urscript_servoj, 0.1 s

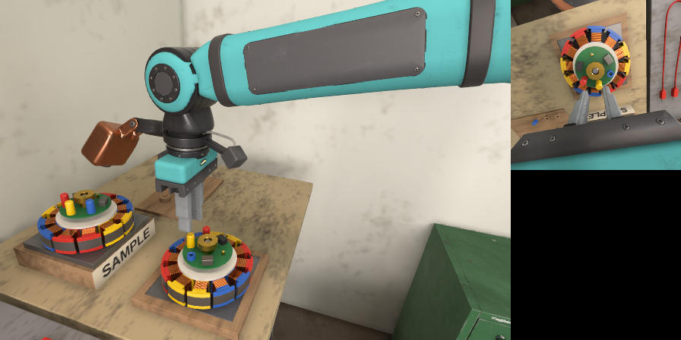R joints -8 -12 115 0 76 -8, 523 69 122, 0 0 -100, -28 96 0, 26. Base. Camera 215 364 408, 49 -77 -42, -83 -56 6
servoj([-0.1477, -0.2073, 2.0145, 0.0025, 1.3340, -0.1378])
rq_move(195)
set_base([0.000, 0.000, 0.0000])

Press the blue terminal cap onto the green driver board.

servoj([-0.0732, -0.1658, 1.9699, 0.0022, 1.3384, -0.3847])
